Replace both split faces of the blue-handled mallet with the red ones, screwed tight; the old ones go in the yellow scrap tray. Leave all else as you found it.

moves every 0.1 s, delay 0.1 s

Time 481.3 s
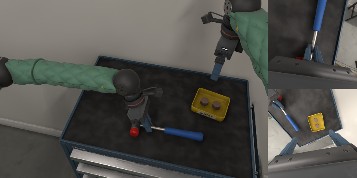C551 R569644390500600497549502587110e587619269 L514701366538589473479480404010e371672409

hold
L499498499
L499499499
L498500499
L498500500
L499500500
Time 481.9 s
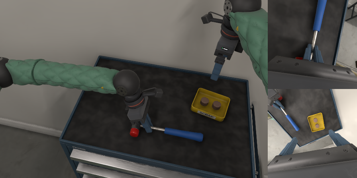C551 R569644390500600497549502587110e587619269 L514702366538589473479480404010e371673409

L499500499
L499500498
L499500499
L498497499
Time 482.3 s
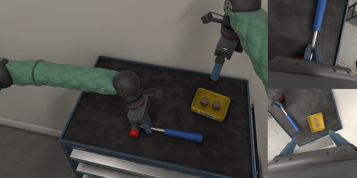C551 R569644390500600498549502587110e587619269 L514703366538589473479480404010e371673409

hold
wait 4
L500498499500500500514
L500498499500500500509
hold
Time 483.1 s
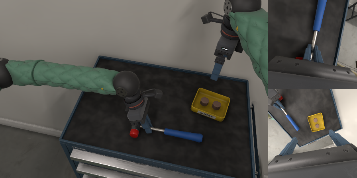C551 R569644390500600497549502587110e587619269 L514703366537589473479480404024e371673409

hold
hold
hold
L498499500500500500507
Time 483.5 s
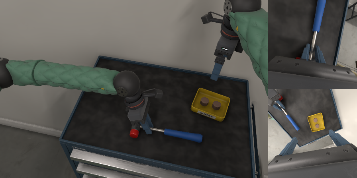C551 R569644390500600497549502587110e587619269 L514703366538589473479480404019e371673409

L498498500
L498496500
L497493501
L496489501500500500519
L494483502
